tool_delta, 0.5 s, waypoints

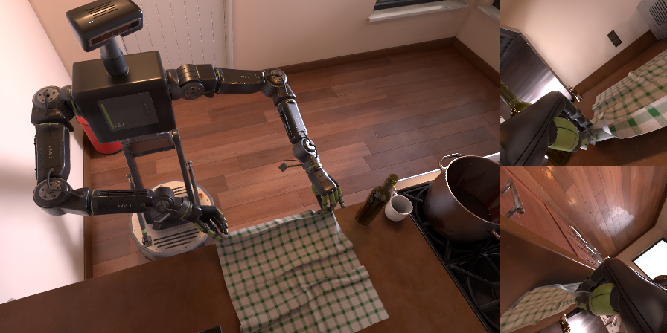R -66 955 395, 71 25 -66, 38 65 66, 0, tips 14 39 125, 21 50 126, 4 49 126, -13 47 122, -27 48 109. L 292 953 504, 25 82 -52, -36 57 73, 0, tips 15 -36 125, 22 -51 126, 3 -52 126, -12 -47 122, -27 -90 109. Camera 1946, 3 81 58, 100 -3 0

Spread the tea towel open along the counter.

R493523461495490484500t501508497i500495498m500497499r500500500l500500500 L491537475500504506499t501484495i499509496m501505498r500499500l500500500
